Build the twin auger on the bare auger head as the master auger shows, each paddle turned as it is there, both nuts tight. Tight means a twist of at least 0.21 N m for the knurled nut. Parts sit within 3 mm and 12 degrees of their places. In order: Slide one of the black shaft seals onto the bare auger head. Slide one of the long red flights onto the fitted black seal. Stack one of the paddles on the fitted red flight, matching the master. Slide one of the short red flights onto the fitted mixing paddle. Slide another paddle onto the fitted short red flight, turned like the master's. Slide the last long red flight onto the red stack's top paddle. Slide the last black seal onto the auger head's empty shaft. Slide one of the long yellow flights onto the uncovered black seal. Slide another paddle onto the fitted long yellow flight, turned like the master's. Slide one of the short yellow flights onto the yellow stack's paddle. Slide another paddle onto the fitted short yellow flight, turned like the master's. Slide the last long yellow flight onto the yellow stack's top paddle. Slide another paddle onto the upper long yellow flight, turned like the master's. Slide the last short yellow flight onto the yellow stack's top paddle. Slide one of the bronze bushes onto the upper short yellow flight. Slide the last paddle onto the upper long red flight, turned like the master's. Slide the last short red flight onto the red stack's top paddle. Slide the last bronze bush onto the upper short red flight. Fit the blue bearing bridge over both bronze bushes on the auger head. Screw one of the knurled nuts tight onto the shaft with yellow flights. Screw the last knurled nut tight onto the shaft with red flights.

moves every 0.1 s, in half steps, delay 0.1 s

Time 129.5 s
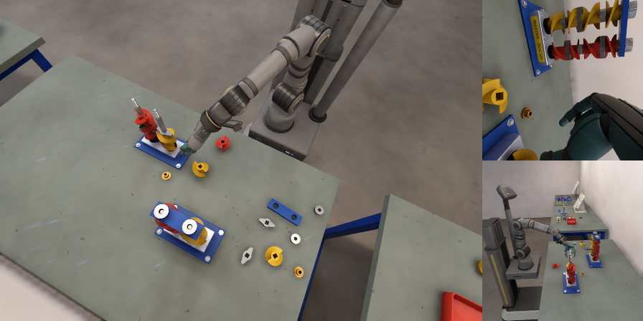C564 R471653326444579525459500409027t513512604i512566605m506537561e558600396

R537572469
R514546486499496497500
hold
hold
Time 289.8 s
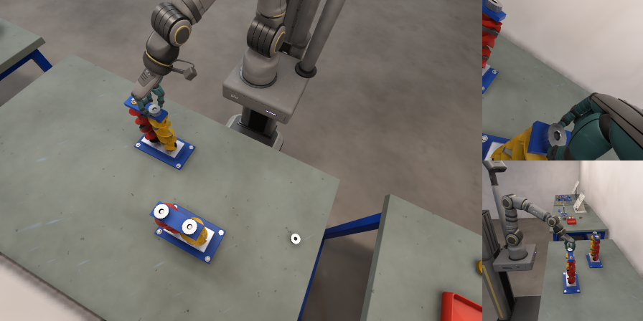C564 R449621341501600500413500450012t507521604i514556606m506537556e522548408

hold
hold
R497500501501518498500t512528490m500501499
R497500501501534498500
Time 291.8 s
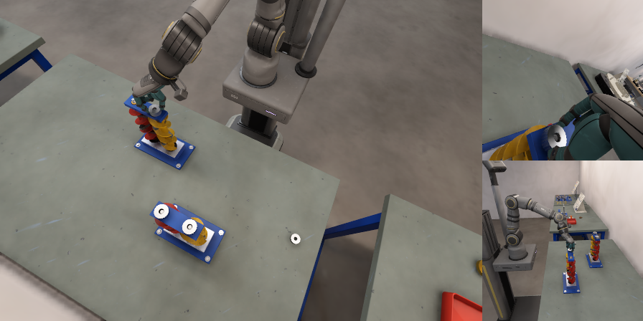C564 R448621341500600500400500498012t507521604i515555606m506538552e520548403

hold
R502500501501504498500
hold
hold
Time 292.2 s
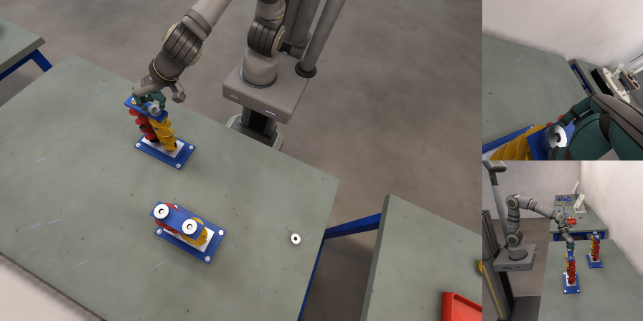C564 R448621341500600499400500500012t507521603i515555606m506538552e520548402

Rt512522493i501478491
Rt506508499i500493498
Rt500499500i500501500
Rt502498500i501501500
R499500502t502498500i500501500
Rt501497500i500501500
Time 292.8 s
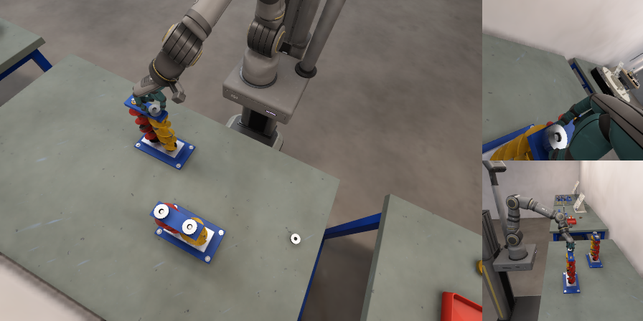C564 R448621341500600500400500501015t505520603i516558606m506538552e520548402

Rt502494500i500504500m500500502
Rt503491500i498511499m500499505
Rt504491501i497512499m500498506
Rt504494501i498507500m500499506
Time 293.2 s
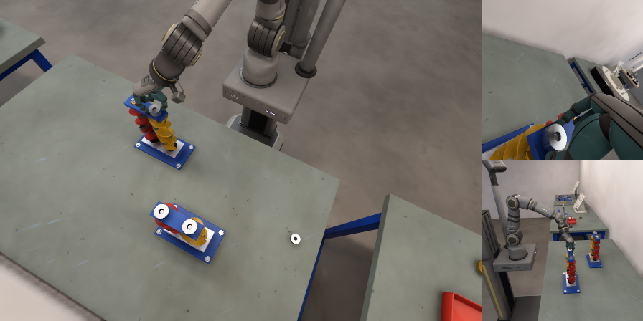C564 R448621341500600500400500501023t508514603i515563606m506537554e520548402

Ri499502500m500500505
Rt502500500
hold
hold
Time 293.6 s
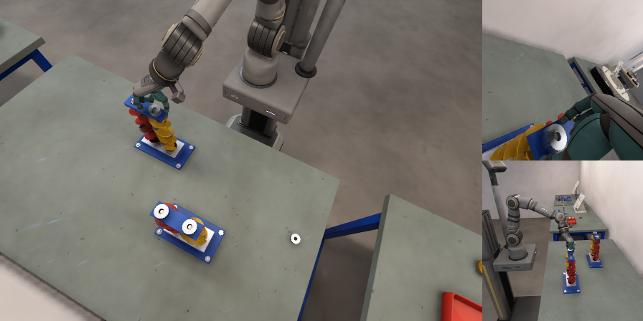C564 R448621341500600500400500501031t512509604i513570605m506536562e520548402

R501474498t501503500i500498500
R506456494500496500500t501507500i500494500m500500499
R532462471500484500500t500501500i499499500m500500501
R561494448500472500500t500498500
R584524426500462500500
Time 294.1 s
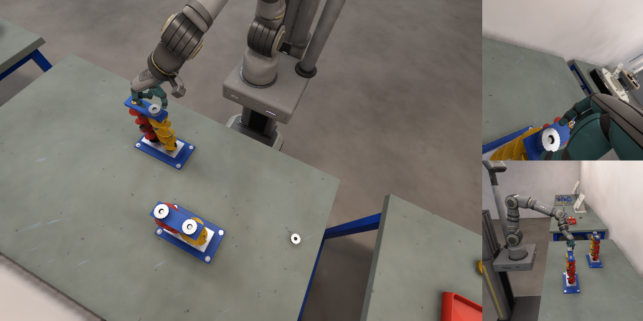C564 R450616339500600500400500498025t513513604i513566606m506536561e521548404

R593540419500458500500i500501500
R594548415500456500500
R595550413500456500500
R596550411501458498500
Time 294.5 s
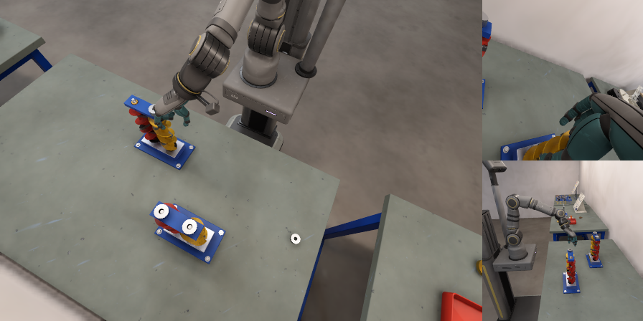C564 R468622324500600500404500471029t513510604i512568605m506536562e522549400

R596550411501458498500
R595548409498460499500
R595546409498460499500
R594544404498462499500
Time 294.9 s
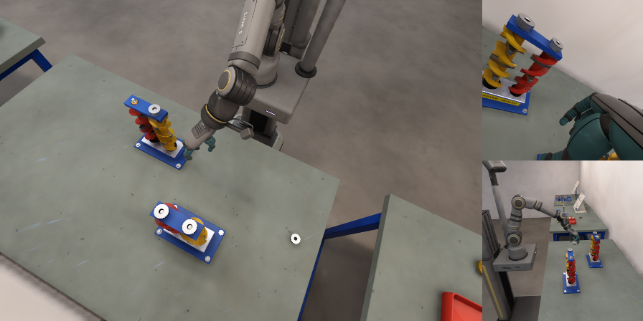C564 R483630310500600501413500451029t513510604i513568605m506536562e522550394

R594544404498462499500
R598548406498466499500
R604552412498468499500e519538428
R609556420500472500500
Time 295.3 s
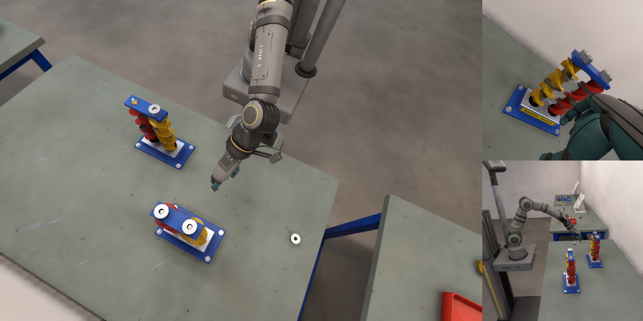C564 R500638293500600500427500432029t513510604i512568605m506536562e522555382

R613558428500474500500
R617562434498476499500
R620564437498478499500
R621566442498478499500
